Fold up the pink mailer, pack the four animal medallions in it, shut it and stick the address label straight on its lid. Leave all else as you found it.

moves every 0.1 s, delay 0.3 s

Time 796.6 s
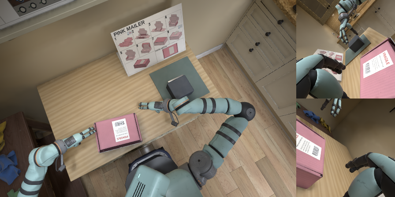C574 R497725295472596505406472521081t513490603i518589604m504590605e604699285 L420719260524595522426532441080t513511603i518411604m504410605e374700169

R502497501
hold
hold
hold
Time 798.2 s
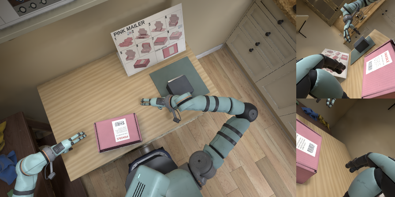C574 R499722299475597506406474522081t513490603i518589604m504590605e605697284 L412717255528593525430538439080t513511603i518411604m504410605e376696160

hold
hold
hold
hold
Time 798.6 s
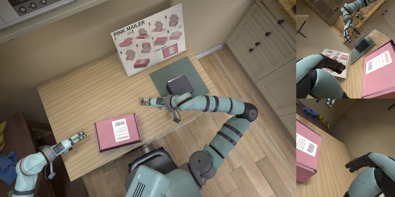C574 R499722299475597506406474522081t513490603i518589604m504590605e605697284 L412717255528593525430538439080t513511603i518411604m504410605e376696160

done
